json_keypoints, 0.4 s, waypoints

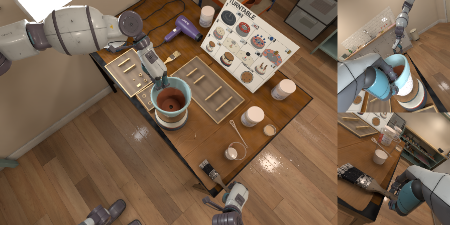R 668 -261 769, 0 -1 -100, 100 -6 0, 14, tips 22 43 152, 34 77 154, 9 77 153. L 735 275 996, 0 -14 -99, -2 99 -14, 0, tips 22 -48 152, 34 -67 154, 10 -67 154. Base. Camera 513 -40 1695, 22 26 -94, 73 -68 -1
{"right": {"points": [667.9, -259.7, 888.9, 651.3, -260.3, 768.9, 685.3, -262.4, 769.0], "thumb": [21.8, 42.6, 151.8], "index": [33.6, 77.3, 153.8], "middle": [8.9, 76.7, 153.3]}, "left": {"points": [734.7, 292.1, 1114.6, 734.5, 285.3, 994.4, 734.9, 265.5, 997.2], "thumb": [22.3, -47.8, 152.0], "index": [34.2, -67.5, 154.2], "middle": [9.9, -67.3, 153.6]}, "base": [0.0, 0.0, 0.000]}

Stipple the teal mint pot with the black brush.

{"right": {"points": [668.6, -260.4, 913.9, 658.3, -260.7, 793.9, 678.3, -261.9, 793.9], "thumb": [23.8, 59.4, 146.5], "index": [32.2, 67.7, 150.8], "middle": [7.9, 68.4, 150.0]}, "left": {"points": [735.4, 291.6, 1113.8, 735.2, 285.1, 993.6, 735.5, 265.3, 996.4], "thumb": [23.7, -72.1, 141.7], "index": [31.9, -57.3, 150.1], "middle": [7.9, -55.1, 147.2]}}
